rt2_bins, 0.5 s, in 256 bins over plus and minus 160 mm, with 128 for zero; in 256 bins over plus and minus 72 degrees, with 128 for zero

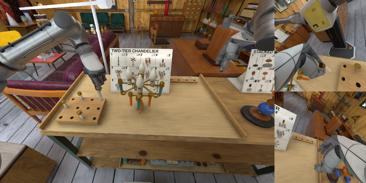R 562 -340 1113, 0 0 -100, 91 -42 0, 46, tips 13 19 134, 25 82 135, 7 82 135, -11 44 71. L 507 205 1018, 1 0 -100, 71 71 1, 8, tips 16 -33 134, 17 -66 135, 7 -48 70, -11 -45 62. Base. Camera 138 4 1331, 74 3 -67, 4 -100 0

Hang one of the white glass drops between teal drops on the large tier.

0 128 128 128 128 128 128 141 128 128 128 128 128 128 128 128 128 128 128 128 119 67 196 128 128 128 255 128 128 128 128 128 128 128 128 127 128 127 127 128 128 128
